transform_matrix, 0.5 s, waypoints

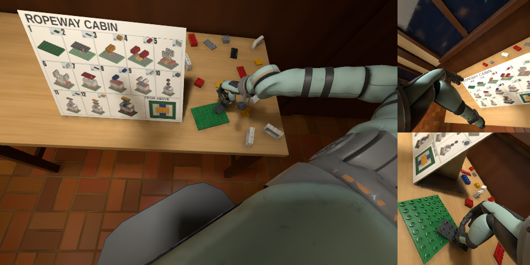R 410 -347 752, -3 7 -100, 99 14 -2, 0, tips 14 33 91, 16 43 92, 5 37 62. L 468 3 1179, 0 0 -100, -100 0 0, 81, tips 13 10 103, 18 -89 104, 3 -90 105. Base. Head -30 55. Camera 158 -38 1274, 32 -29 -90, -49 -87 10
right matrix: -0.136 0.990 -0.034 0.410 0.988 0.138 0.070 -0.347 0.074 -0.024 -0.997 0.752; gripper: 0.000; thumb: 0.014 0.033 0.091; index: 0.016 0.043 0.092; middle: 0.005 0.037 0.062
left matrix: 0.001 -1.000 0.001 0.468 -1.000 -0.001 0.002 0.003 -0.002 -0.001 -1.000 1.179; gripper: 0.081; thumb: 0.013 0.010 0.103; index: 0.018 -0.089 0.104; middle: 0.003 -0.090 0.105
base: 0.000 0.000 0.000
head: -0.524 0.960

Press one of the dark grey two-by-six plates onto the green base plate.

right matrix: -0.285 0.958 0.039 0.413 0.945 0.273 0.181 -0.382 0.163 0.088 -0.983 0.745; thumb: 0.015 0.039 0.088; index: 0.017 0.037 0.089; middle: 0.005 0.037 0.058
left matrix: 0.001 -1.000 0.002 0.468 -1.000 -0.001 0.002 0.003 -0.002 -0.002 -1.000 1.179
head: -0.522 0.959
